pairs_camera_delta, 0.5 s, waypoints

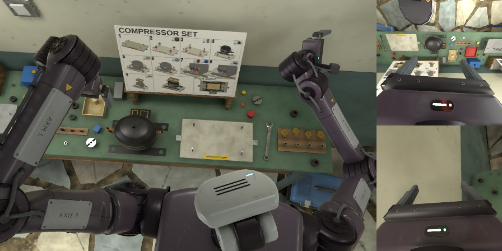R 434 -236 1054, 67 -36 65, 6 90 43, 110. L -262 -68 856, 0 32 95, -99 -14 5, 110. Base. Camera 1339, 0 -32 -95

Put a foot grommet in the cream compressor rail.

R: position x=-1 y=-1 z=+1 rotation rx=-0.1 ry=+0.0 rz=+0.0 | L: position x=-1 y=-1 z=+1 | base forward=+9 left=+2 turn_left=+0.9
